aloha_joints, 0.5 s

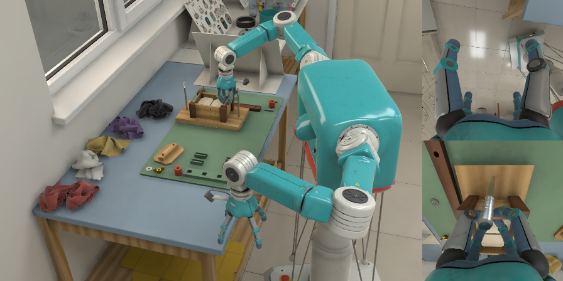R joints 41 98 -49 113 92 -77 6, 368 -489 110, 0 -4 -100, 93 38 -1, 8, tips 0 -10 123, 11 0 122, 0 11 123, -11 0 123. L joints 66 92 -53 117 -77 92 -18, 384 397 217, 0 0 -100, 51 -86 0, 126, tips 0 73 123, 73 0 123, 0 -73 123, -73 0 123. Torso joints 405. Base. Camera 460 1419 1224, -1 -82 -57, -100 5 -6
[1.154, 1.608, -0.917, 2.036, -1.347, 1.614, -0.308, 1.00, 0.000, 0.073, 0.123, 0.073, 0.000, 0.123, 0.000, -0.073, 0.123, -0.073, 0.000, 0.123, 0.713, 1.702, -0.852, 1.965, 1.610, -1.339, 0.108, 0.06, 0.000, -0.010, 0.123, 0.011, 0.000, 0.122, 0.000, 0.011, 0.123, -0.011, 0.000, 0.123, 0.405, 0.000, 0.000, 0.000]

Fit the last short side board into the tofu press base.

[1.154, 1.608, -0.917, 2.036, -1.347, 1.614, -0.308, 1.00, 0.000, 0.073, 0.123, 0.073, 0.000, 0.123, 0.000, -0.073, 0.123, -0.073, 0.000, 0.123, 0.708, 1.690, -0.857, 1.957, 1.598, -1.333, 0.107, 0.00, -0.002, 0.006, 0.113, -0.005, -0.002, 0.113, -0.006, -0.009, 0.111, 0.013, -0.001, 0.106, 0.405, 0.000, 0.000, -0.001]
